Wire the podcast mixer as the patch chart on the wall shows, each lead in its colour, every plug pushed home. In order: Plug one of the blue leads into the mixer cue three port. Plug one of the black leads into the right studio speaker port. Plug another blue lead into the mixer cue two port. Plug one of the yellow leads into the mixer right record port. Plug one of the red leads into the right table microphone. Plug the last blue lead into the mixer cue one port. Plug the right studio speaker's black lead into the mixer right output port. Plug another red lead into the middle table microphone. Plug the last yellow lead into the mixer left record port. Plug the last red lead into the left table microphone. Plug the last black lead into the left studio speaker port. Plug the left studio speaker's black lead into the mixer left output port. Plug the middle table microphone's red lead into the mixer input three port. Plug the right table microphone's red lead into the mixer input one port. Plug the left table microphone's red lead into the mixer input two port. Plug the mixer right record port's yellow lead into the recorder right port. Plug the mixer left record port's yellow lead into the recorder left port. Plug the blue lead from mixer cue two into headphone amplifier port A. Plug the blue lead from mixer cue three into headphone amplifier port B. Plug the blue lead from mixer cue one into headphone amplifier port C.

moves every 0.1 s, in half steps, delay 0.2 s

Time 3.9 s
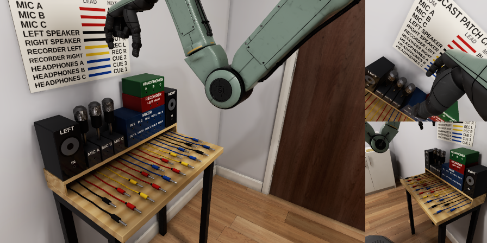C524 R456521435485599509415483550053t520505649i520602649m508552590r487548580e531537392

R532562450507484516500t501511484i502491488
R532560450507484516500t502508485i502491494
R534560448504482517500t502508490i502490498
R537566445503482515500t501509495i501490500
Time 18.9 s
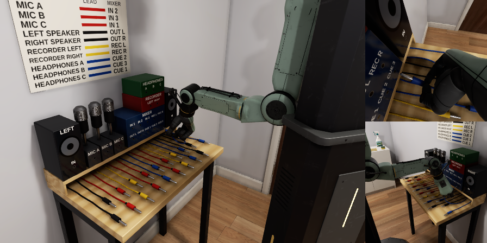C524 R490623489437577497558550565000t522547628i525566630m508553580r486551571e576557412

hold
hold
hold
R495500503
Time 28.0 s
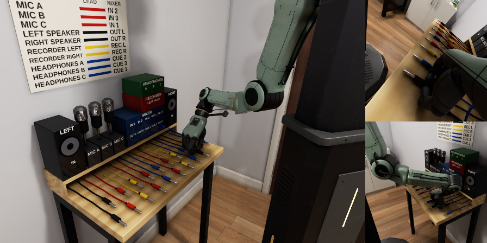C524 R518636478500600500441500419005t523539629i524574631m508552589r486548580e568554432

Rt499504500i500495500
Ri500495500
Rt500499500i500499500
Rt501501498i501498498m500500499r500501499
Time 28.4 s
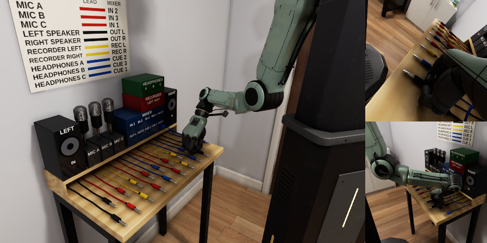C524 R518636478500600500441500419000t522543629i525568631m508552589r486548580e568554432

Rt501503497i501496497m500500496r500500496
Rt501505497
Ri500495498m500500496r500500496
Rt500503499i500497499m500500496r500500497
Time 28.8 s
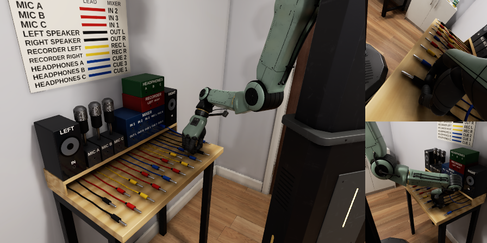C524 R518636478500600500441500419000t522544628i525566630m508552588r486549578e568554432

Rm500500496r500500497
Rm500500496r500501497
R502496498m500500496r500501497
R503492497t501504499i501497499m500500496r500501497
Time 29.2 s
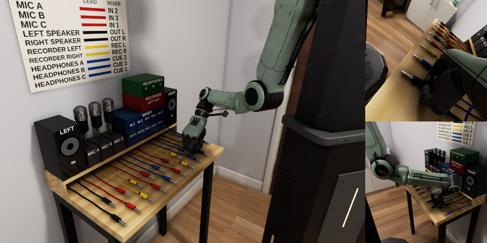C524 R518636478500600500441500419000t522545628i525565630m508553583r486548574e568554432

R510484492502506498500
R522474485503516497500m500501497r500501497
R527466480503530495500t500504498i500495498
R525466479506544493500t500505497r500501498
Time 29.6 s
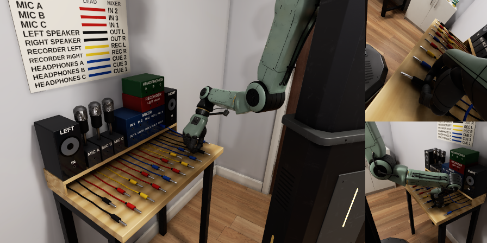C524 R519634477501600501439501420000t523545628i525565630m508553578r486549570e569555429

R515470487504556491500r500502499
R500474498503566488500t501503499i501497498m500500502r500501501
R488480508501568488500t501504499i501496498m500500503r500500503
R478484514500568490500m500500504r500499503
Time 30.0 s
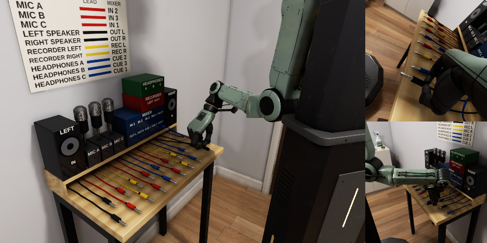C524 R525627473506600503418507444000t522545628i525565631m508554576r486551568e576557415

R474486517500566492500
R474486517498564491500t501505497i501495497r500499501
R478486515496564491500t501506497i501494497
R478486515495562493500
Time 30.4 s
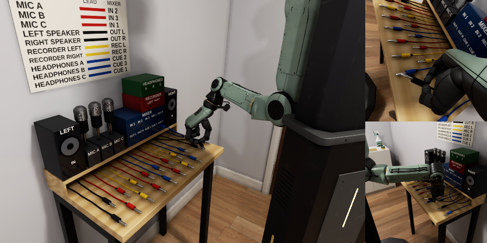C524 R521623476515599497401515492000t522545629i525565631m508553580r486551570e579557408

R478486515495562495500t501507497i501493497m500500499
R479486518493564494500i501493496r500501499
R481488520491566496500t501508496i501492496m500500498
R484488527488568499500
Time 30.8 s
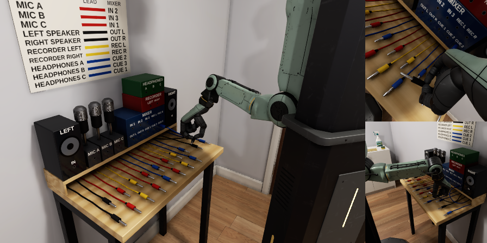C524 R516619479517597484410522538000t522545628i525565631m508554580r486550571e580557407

R486490527485568501500t501510495i502491495m500500498r500501498
R487490530485568503500
R487490532487570505500
R487490532486570507500
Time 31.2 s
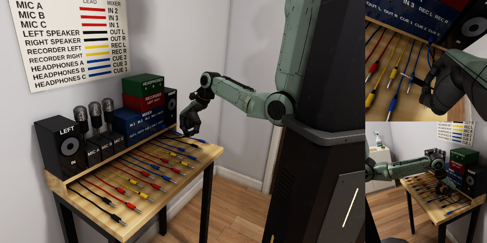C524 R512617484506595468441529575000t522545628i525564631m508554578r486551570e578557410

R486490534488570509500m500501499r500500499
R490492535490570510500
R492496533490570510500
R496502536489568512500
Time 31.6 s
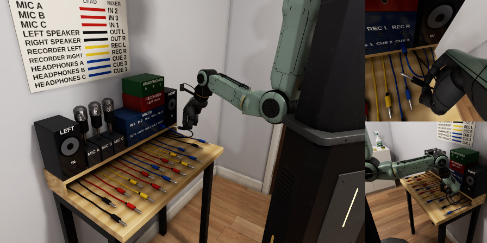C524 R508614491481590461486536592000t522546629i526564631m508554577r486552568e575557414

R498510536491568514500
R496518534494566515500
R493526531499560514500
R490526526501550513500
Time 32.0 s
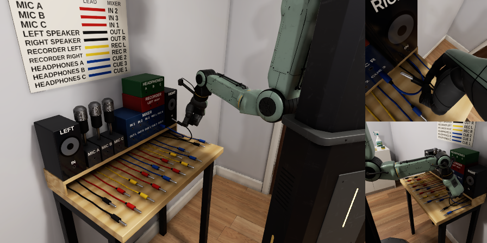C524 R505615499454584471530545584000t522546629i526564631m508555576r486552568e574557416

R490526518504540511500
R491522510505528507500
R495516505503516505500m500500499
R497508503503508503500t501506497i501494497
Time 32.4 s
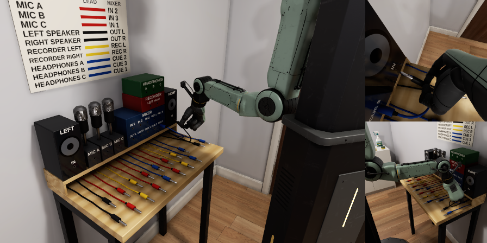C524 R503620506438578492555550567000t522546629i526564631m508555576r486552568e573557417

Rt500505498i500496498
R500500500
hold
hold
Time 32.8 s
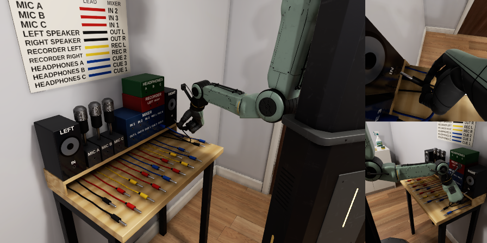C524 R502622507436577499559550564000t522545629i526564631m508554575r486552568e573557416

hold
R496498501
R491498502
R489498504
R488498508
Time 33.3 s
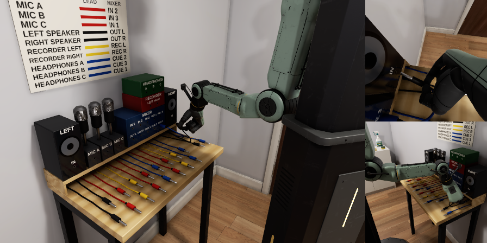C524 R502622507436577499559550564000t522545629i525565631m508554575r486552568e573557416

R488498508
R490500506
R492500506498500498500
R494498507t501504498m500499502r500500501
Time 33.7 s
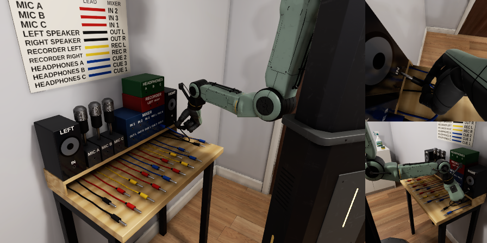C524 R499622508436577499559550564000t522546629i525565631m508554575r486552568e572557418

R498490508499496496500
R502482511497494493500t502505498m500499502r500499502
R506476512495492493500t502505497i501495497
R505474513496492491500t502506497i501494497
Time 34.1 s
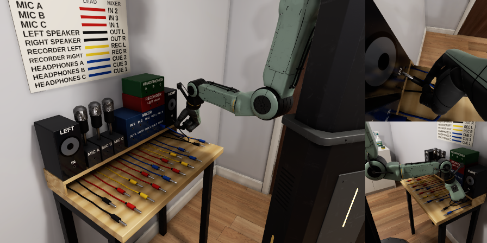C524 R499622509438579497559549564000t521546629i525565631m508554577r486552568e570556420

R503474513496492491500
R501476513498492491500t502507496i501493496m500500501
R502480511497492493500t502508496i502492496
R503488507497494495500
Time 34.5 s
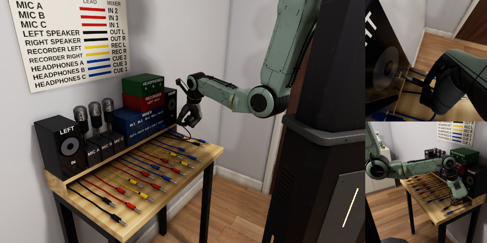C524 R501617510444582491559547565000t521546629i525565631m508553578r486551570e568556423

R501494504498498498500t502509495i502491495
Rt502510495m500500499r500501499
Rt502511494i501490494m500501498
Rt502509495i501491495r500501498
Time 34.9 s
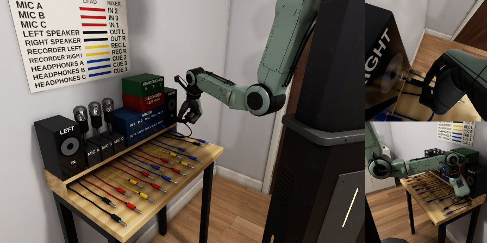C524 R502615512448584488558546567000t522545629i526565631m508553578r486551570e567555426

Rt502505497i501495497m500501498
R497500503504500501500
R493500505506502501500
R488498508508504502500i501494497
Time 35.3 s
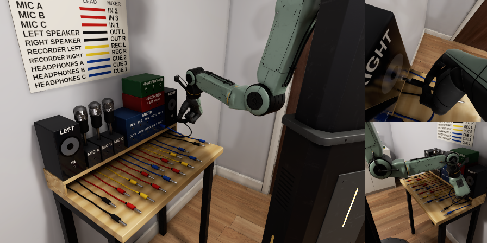C524 R502615512448584488558546567000t521545629i525565631m508554576r486552568e567555426

R483498512510504502500t502507497i501493497
R479500512509504504500t501508496i501492496
R476498513507504506500t502509496
R476498517505504505500t502510495i502491495
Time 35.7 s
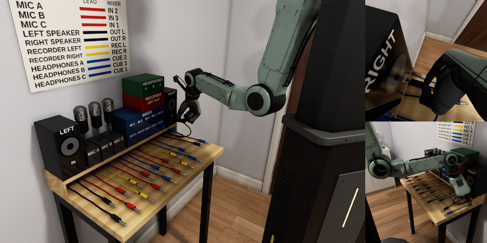C524 R500615513447585493559543568000t521545629i525565631m508554576r486552567e567555425

R476498517505502505500t502511494i502490494
R478498515505502503500
R476496517
R476496517
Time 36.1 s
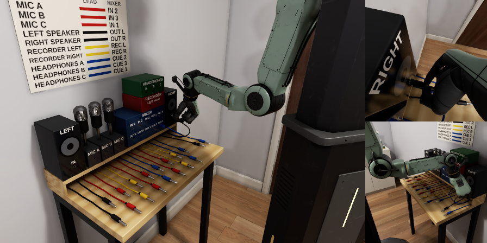C524 R497615515444583498560542568000t521545629i525565631m508554576r486552567e566555425

hold
hold
R480496516t503509496i502491496m500499501r500500501
R483496512t502503498i501498498m500499506r500498505
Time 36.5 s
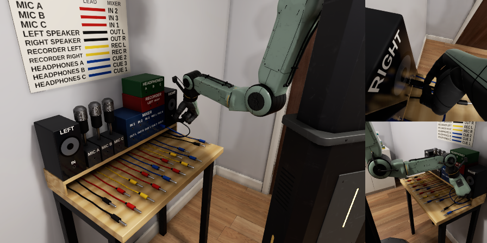C524 R497615515444583499561542568000t521546629i525565631m508554576r486552567e566555425

R488496509t501496499i499505499m499498512r500497508
R495496505t501494500i499508500m499500509r500499507
R500496502t501493501i499508501m500500504r500499507
R507498495t502494501m500500503r500499505
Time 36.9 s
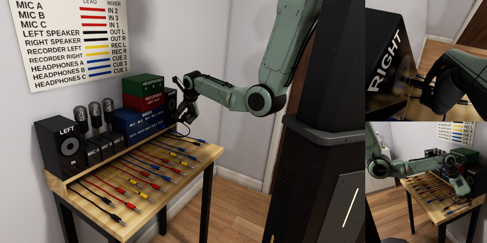C524 R497615515444583499560542568000t521546628i525567630m508553581r486550572e567555424

R514496491t501498500i500501500m500500503
R519492490
R525484491t500501500m500500502
R529476490500496500500
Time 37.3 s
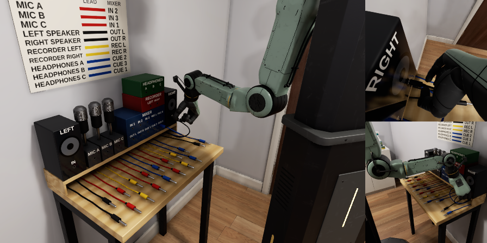C524 R498614514444583500560541569006t523538628i524574631m508552588r486548579e568556423

R537472482498486500500
R543474473497474497500
R545480465495460493500
R542486458496448491500
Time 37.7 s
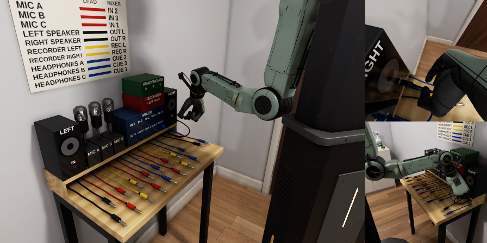C524 R505609511444583496557542571005t523539628i524574630m508552590r486548580e572557418

R532492458496440489500
R521496462497436487500
R512502464499432487500
R503504468501430488500
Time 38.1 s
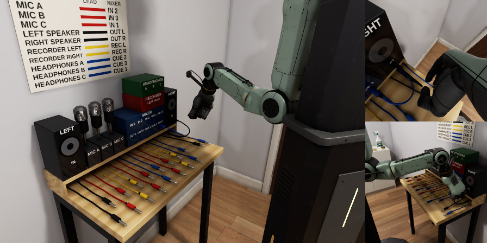C524 R514606502455586475530541586005t523539628i524574630m508552590r486548580e576557413

R499508469505428487500
R497510467507428487500
R496508464507428489500
R497508467509428490500
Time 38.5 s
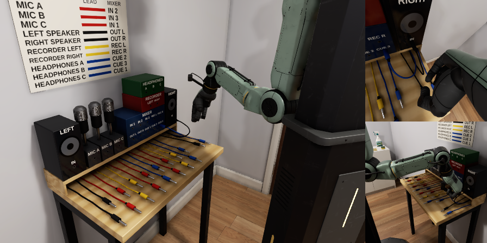C524 R517607493482590459485538591005t523539628i524574630m508552590r486548580e576557414

R497508467510428492500
R495508466510430494500
R495510468511430498500
R491512469512430503500
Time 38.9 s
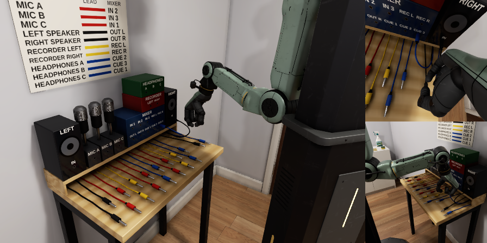C524 R517609486512593464441536573005t523539628i524574630m508552590r486548580e576557414

R488514471511430507500
R486516472509430512500
R483518474507428516500
R483518476505430515500
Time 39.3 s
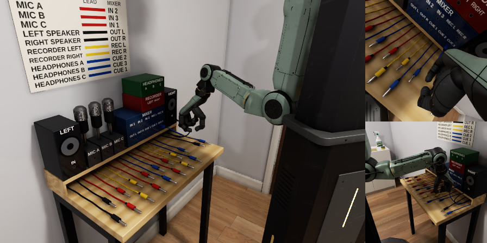C524 R516612480526595484411530534005t523539628i524574630m508552590r486548580e577557412

R481518477502430517500
R481518475498430518500
R483524476496430518500
R485532478494430515500
